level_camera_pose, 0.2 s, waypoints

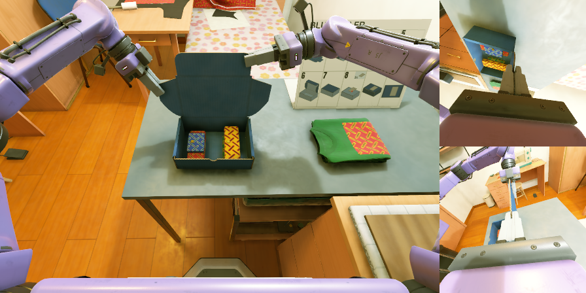R 78 303 493, -97 26 -3, 0 12 99, 2. L -182 395 483, 50 86 -11, 1 12 99, 6. Base. Head 0 55. Camera 571, 0 82 57, 100 0 0
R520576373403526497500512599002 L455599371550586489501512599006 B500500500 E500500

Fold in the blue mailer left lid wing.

R520576372403526499500504600000 L455599371550586490500512599000
